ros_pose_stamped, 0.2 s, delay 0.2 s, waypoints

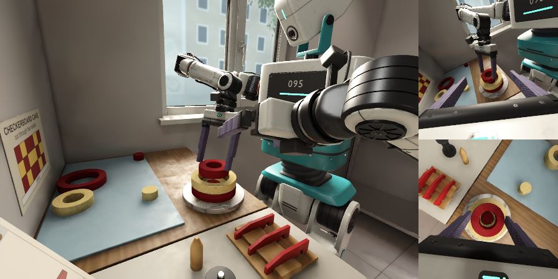R 372 -121 972, 30 8 -95, 25 -97 0, 99. L 419 60 1102, -34 -86 -38, -88 43 -19, 128. Base. Camera 752 323 1209, -61 -75 -26, -78 62 2
right_pose: {position: {x: 0.3725, y: -0.1212, z: 0.9718}, orientation: {x: -0.980, y: -0.124, z: -0.157, w: 0.019}}
right_gripper: {position: 0.0994}
left_pose: {position: {x: 0.4192, y: 0.0599, z: 1.1022}, orientation: {x: 0.395, y: -0.731, z: 0.358, w: 0.426}}
left_gripper: {position: 0.1280}
base: {forward: 0.0000, left: 0.0000, turn_left: 0.000}

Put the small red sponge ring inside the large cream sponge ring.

right_pose: {position: {x: 0.3712, y: -0.1228, z: 0.9618}, orientation: {x: -0.980, y: -0.124, z: -0.157, w: 0.019}}
right_gripper: {position: 0.0952}
left_pose: {position: {x: 0.4193, y: 0.0603, z: 1.1021}, orientation: {x: 0.395, y: -0.731, z: 0.358, w: 0.426}}
base: {forward: 0.0006, left: 0.0006, turn_left: 0.001}
